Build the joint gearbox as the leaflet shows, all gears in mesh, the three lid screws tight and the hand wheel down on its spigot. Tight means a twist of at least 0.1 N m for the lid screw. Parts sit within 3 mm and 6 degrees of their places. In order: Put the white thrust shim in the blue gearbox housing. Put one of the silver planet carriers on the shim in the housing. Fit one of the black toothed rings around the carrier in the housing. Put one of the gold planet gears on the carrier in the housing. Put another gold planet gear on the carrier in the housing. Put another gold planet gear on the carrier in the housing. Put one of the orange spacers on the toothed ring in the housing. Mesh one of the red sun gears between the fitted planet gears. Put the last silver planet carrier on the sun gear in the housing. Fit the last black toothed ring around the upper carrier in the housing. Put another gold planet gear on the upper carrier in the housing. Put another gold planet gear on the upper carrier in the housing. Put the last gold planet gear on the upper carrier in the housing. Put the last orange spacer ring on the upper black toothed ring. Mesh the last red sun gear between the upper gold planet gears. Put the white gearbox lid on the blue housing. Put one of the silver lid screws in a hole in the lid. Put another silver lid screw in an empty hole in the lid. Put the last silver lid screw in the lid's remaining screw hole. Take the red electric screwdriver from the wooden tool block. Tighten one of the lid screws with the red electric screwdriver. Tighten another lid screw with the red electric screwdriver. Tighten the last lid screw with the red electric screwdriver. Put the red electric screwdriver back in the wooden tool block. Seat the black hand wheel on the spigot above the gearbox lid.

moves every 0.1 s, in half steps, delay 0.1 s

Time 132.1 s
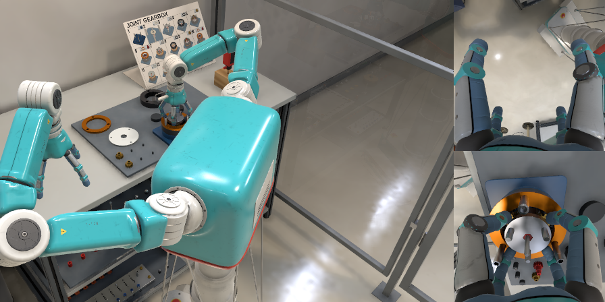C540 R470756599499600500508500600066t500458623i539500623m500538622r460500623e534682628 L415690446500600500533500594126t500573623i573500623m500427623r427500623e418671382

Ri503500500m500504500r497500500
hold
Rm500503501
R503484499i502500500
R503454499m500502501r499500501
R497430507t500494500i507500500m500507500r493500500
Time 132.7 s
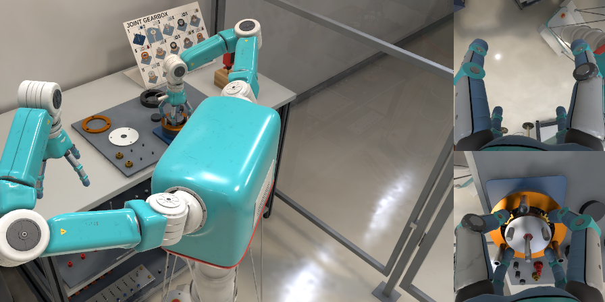C540 R470753599500600500508500600071t500458623i542500623m500542623r458500623e535681627 L415690446500600500533500594126t500573623i573500623m500427623r427500623e418671382

R488428525t500485500i515500500m500515500r485500500
R478444547500502500500t500478500i522500500m500522500r478500500
R462470571t500480500i522500500m500522500r478500500
R452490588501502498500t500488500i515500500
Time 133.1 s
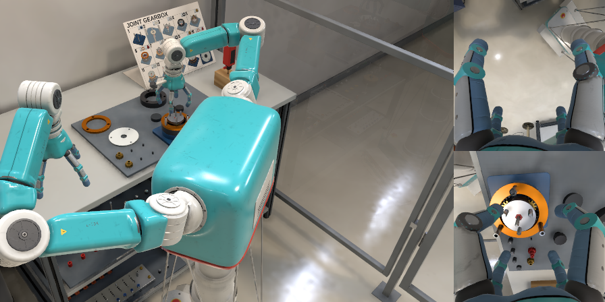C540 R466740607499600500509500600106t500440623i559500623m500559624r441500624e535679627 L415690446500600500533500594126t500573623i573500623m500427623r427500623e418671382

R453496595501502498500t500494500
R454496593500502500500
R455496591r499500500
R453498590502504501500
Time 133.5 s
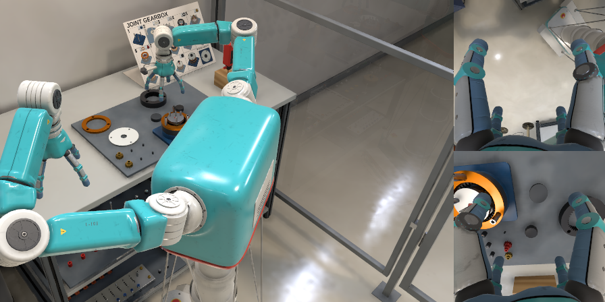C540 R455740628500600499510501599125t500431623i570500623m500570623r431500623e526683629 L415690446500600500533500594126t500573623i573500623m500427623r427500623e418671382

R451498594e445512500
R452502592502502501500
R457512581502502501500
R469530561
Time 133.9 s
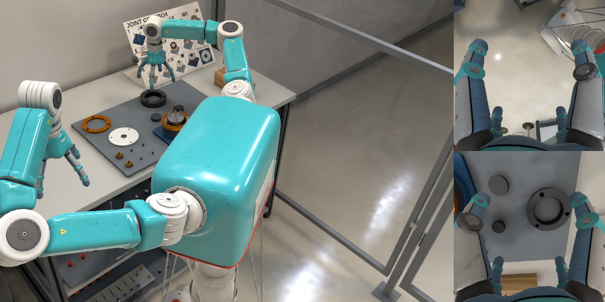C540 R444741648500600499512501599126t500431623i570500623m500570623r430500623e512687628 L415690446500600500533500594126t500573623i573500623m500427623r427500623e418671382

R485550531502502501500
R500564509
R502566501
R503562499
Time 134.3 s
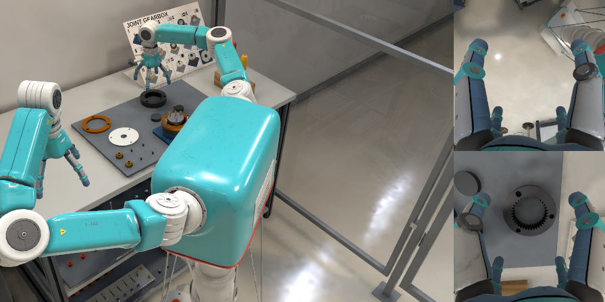C540 R441753654500600500513500599126t500431623i570500623m500570623r430500623e508693628 L415690446500600500533500594126t500573623i573500623m500427623r427500623e418671382

R503554499
R503538499
R504516502
R502500501
